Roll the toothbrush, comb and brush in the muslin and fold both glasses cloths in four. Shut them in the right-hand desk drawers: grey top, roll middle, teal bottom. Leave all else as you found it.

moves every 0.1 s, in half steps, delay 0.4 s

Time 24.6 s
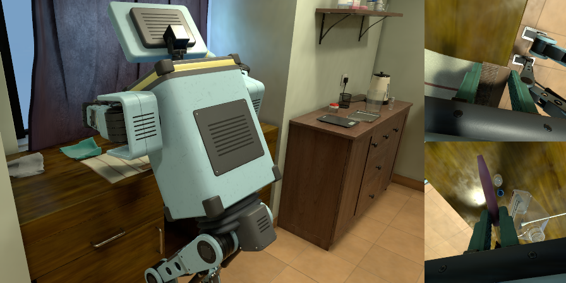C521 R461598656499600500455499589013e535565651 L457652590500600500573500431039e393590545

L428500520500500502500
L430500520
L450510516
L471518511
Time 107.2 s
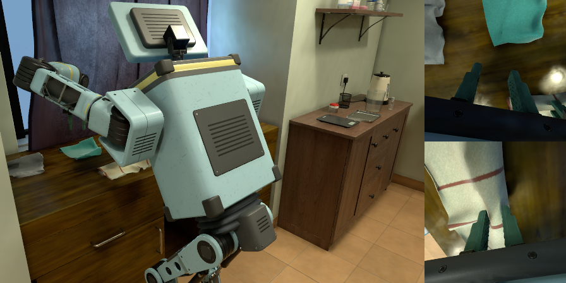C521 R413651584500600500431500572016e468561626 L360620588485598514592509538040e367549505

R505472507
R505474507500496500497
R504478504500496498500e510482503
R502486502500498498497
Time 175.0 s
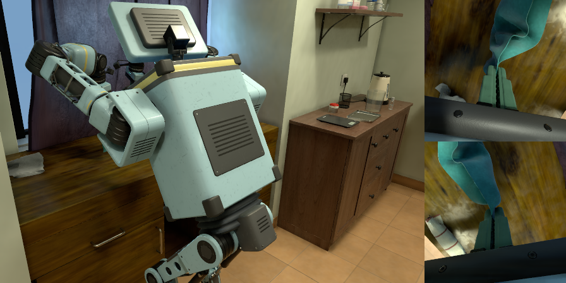C521 R410595629480597512443478579002e494548640 L382600601493597524578521440002e375537513

hold
L500500500
hold
hold
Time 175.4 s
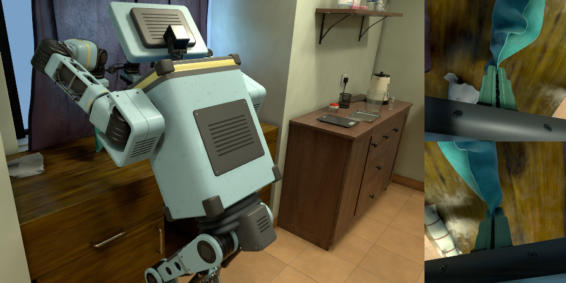C521 R407597628487599511429483568002e489549638 L379597598488598513572518433002e378536515

hold
hold
hold
hold
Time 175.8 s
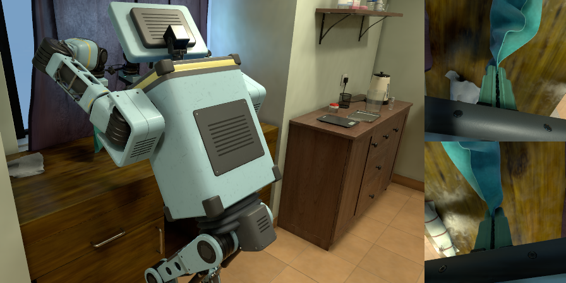C521 R407597628487598512428483567002e489549638 L379597598487598512572517432002e378536515

hold
hold
L496500496500500500508
L493500493e501494494
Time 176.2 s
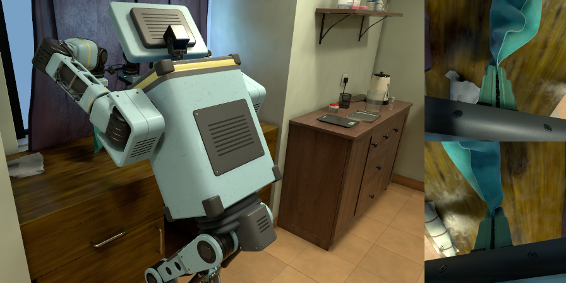C521 R407597628487598512428483567002e489549638 L379597598487598512572517432002e378536515

L491500493
L493500493
L493500493
L493500493
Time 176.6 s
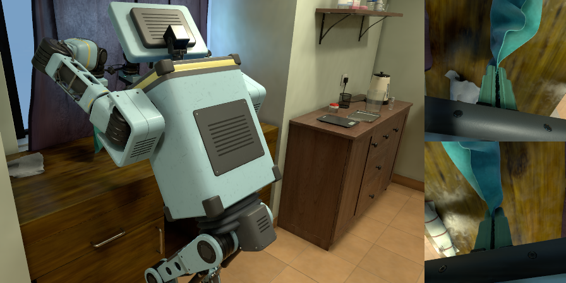C521 R407597628487598512428483567002e489549638 L378597597487598512572517433002e378535515

L494500495
hold
hold
hold
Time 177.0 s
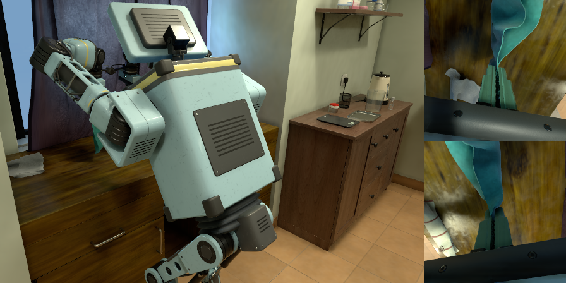C521 R407597628487598512428483567002e489549638 L377597596487598512572517432002e377535513

hold
L496500496
L493500493
L493500491
L495500492
L493500493
L493500493
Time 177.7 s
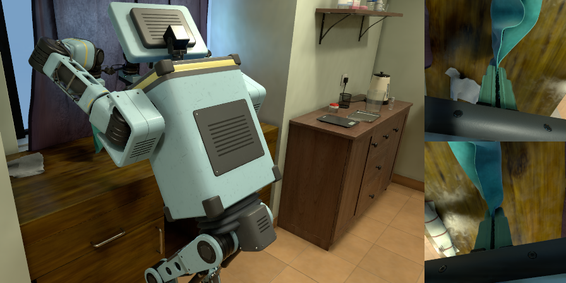C521 R407597628487598512428483567002e489549638 L376597595487598512572517432002e376535512

hold
hold
hold
hold
